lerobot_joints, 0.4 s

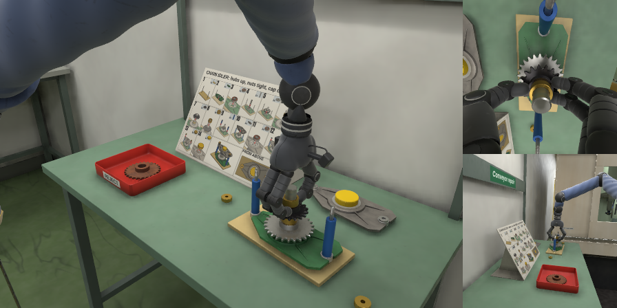R joints 46 129 -68 122 -64 14 -46, 230 -794 94, 0 0 -100, -73 68 0, 35, tips 0 -29 158, 15 28 160, -15 27 159. Torso joints 589. Base. Camera -477 -731 562, 90 8 -44, 9 -100 0
{"j1.pos": 46.1, "j2.pos": 128.6, "j3.pos": -68.3, "j4.pos": 121.8, "j5.pos": -63.8, "j6.pos": 13.8, "j7.pos": -45.5, "grip.pos": 23, "thumb_x.pos": 0.0, "thumb_y.pos": -29.4, "thumb_z.pos": 158.0, "index_x.pos": 15.2, "index_y.pos": 28.1, "index_z.pos": 159.6, "middle_x.pos": -15.2, "middle_y.pos": 27.4, "middle_z.pos": 159.4, "t1.pos": 588.9, "forward.pos": 0.0, "left.pos": 0.0, "turn_left.pos": 0.0}

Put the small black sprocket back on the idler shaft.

{"j1.pos": 46.2, "j2.pos": 128.2, "j3.pos": -69.2, "j4.pos": 121.9, "j5.pos": -63.1, "j6.pos": 13.0, "j7.pos": -45.4, "grip.pos": 13, "thumb_x.pos": 0.0, "thumb_y.pos": -22.1, "thumb_z.pos": 155.2, "index_x.pos": 15.2, "index_y.pos": 20.2, "index_z.pos": 156.8, "middle_x.pos": -15.2, "middle_y.pos": 20.6, "middle_z.pos": 156.8, "t1.pos": 589.0, "forward.pos": 0.0, "left.pos": 0.0, "turn_left.pos": 0.0}
